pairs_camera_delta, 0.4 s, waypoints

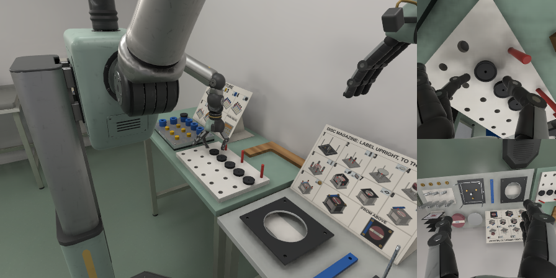R 312 -66 413, -1 89 45, -50 -39 77, 126, tips 0 -75 145, 23 74 147, 0 74 147, -23 74 147. L 30 35 1232, -1 89 45, 97 12 -23, 60, tips 0 40 145, 23 -102 129, 0 -38 146, -23 -101 131. Base. Camera 622, 1 -89 -45

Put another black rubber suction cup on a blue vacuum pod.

R: position x=+0 y=+0 z=+0 rotation rx=+0.0 ry=+0.0 rz=-0.1 | L: position x=-1 y=+0 z=+2 rotation rx=-0.1 ry=+0.1 rz=-0.1 grip=+1 thumb thumb_x=+0 thumb_y=+1 thumb_z=+0 index index_x=+0 index_y=+0 index_z=+0 middle middle_x=+0 middle_y=-1 middle_z=+0 ring ring_x=+0 ring_y=-3 ring_z=-3 | base forward=+0 left=+0 turn_left=+0.0
